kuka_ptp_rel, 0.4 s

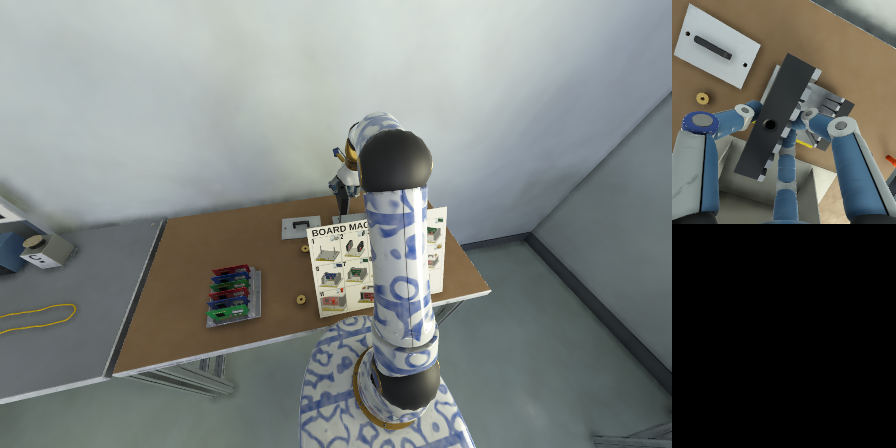R joints -1 28 -13 90 16 48 80, 615 -54 1054, 27 6 -96, -13 -99 -10, 18, tips 0 -32 146, 10 6 143, -4 7 143. Torso joints 573. Base. Camera 16 132 1595, 64 -16 -75, -24 -97 0

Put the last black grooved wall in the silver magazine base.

PTP_REL {A1 0.06, A2 1.39, A3 0.11, A4 1.13, A5 0.13, A6 -2.47, A7 -0.49}
GRIP(3.5)
